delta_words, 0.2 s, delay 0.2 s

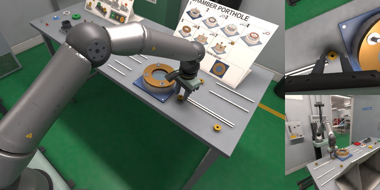R 181 592 509, 0 100 0, -56 0 83, 37. Base. Camera 621, 2 76 65, 100 -2 0

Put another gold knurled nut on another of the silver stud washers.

R down 11 tipaway 0 B500500500
